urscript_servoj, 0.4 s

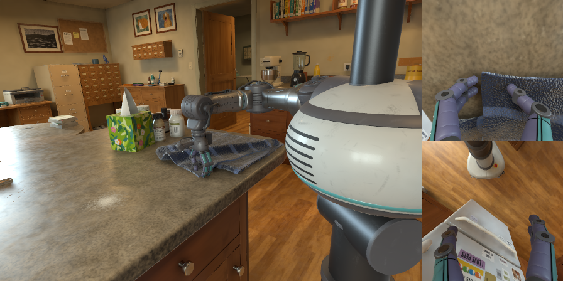R joints 149 -8 56 82 -22 -75 -30, 270 55 1098, 0 0 -100, 0 100 0, 83, tips 0 -50 96, 8 49 97, -8 49 97. L joints 111 100 -110 116 94 -91 84, -241 309 925, -1 1 -100, -49 87 1, 35, tips 0 23 96, 8 -23 97, -8 -23 97. Torso joints 329. Camera -282 -329 1197, 11 95 -28, 99 -13 -5
servoj([2.6070, -0.1347, 0.9856, 1.4382, -0.3836, -1.3052, -0.5231]) # right
rq_move(0) # right
set_thumb([0.000, -0.050, 0.096]) # right
set_index([0.008, 0.049, 0.097]) # right
set_middle([-0.008, 0.049, 0.097]) # right
servoj([1.9391, 1.7497, -1.9216, 2.0256, 1.6428, -1.5874, 1.4590]) # left
rq_move(147) # left
set_thumb([0.000, 0.023, 0.096]) # left
set_index([0.008, -0.023, 0.097]) # left
set_middle([-0.008, -0.023, 0.097]) # left
set_torso([0.329])

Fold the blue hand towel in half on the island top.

servoj([2.6076, -0.1354, 0.9862, 1.4375, -0.3832, -1.3061, -0.5226]) # right
servoj([1.9442, 1.7475, -1.9168, 2.0244, 1.6437, -1.5790, 1.4623]) # left
rq_move(207) # left
set_thumb([0.000, 0.019, 0.096]) # left
set_index([0.008, -0.018, 0.097]) # left
set_middle([-0.008, -0.018, 0.097]) # left
